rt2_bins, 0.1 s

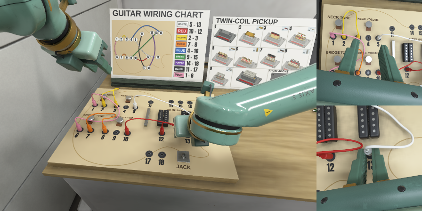R 484 -91 57, 57 2 -82, 4 -100 0, 10. L 560 153 216, 59 -17 -79, -27 -96 0, 32. Base. Head 0 41. Camera 190 0 409, 75 0 -66, 0 -100 0

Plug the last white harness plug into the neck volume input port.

0 128 128 127 128 128 128 255 128 128 128 128 128 128 180 128 128 128 128 128
